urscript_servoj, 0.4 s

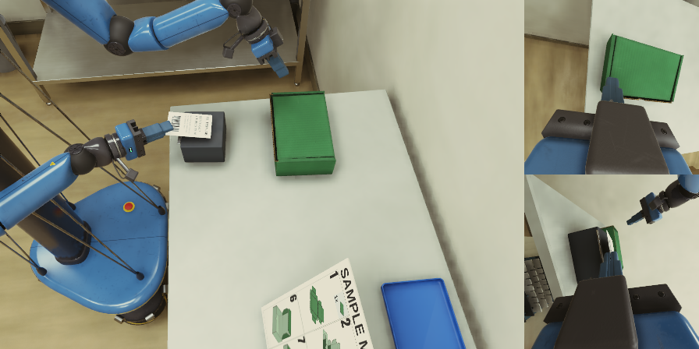R joints -47 -31 114 -92 -21 8, 384 -9 979, 90 43 -11, 13 -1 99, 0. L joints -7 29 88 7 -86 8, 694 114 1029, 49 -18 -85, -5 -98 18, 0. Torso joints 747. Base. Camera 566 -681 1827, 5 51 -86, 100 -9 0
servoj([-0.8142, -0.5496, 1.9878, -1.6039, -0.3640, 0.1396]) # right
rq_move(255) # right
servoj([-0.1210, 0.5035, 1.5281, 0.1190, -1.4929, 0.1392]) # left
rq_move(255) # left
set_torso([0.747])
set_base([0.000, 0.000, 0.0000])

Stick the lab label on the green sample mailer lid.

servoj([-0.8112, -0.5593, 2.0387, -1.4510, -0.3602, -0.0016]) # right
set_base([0.000, 0.000, 0.0001])
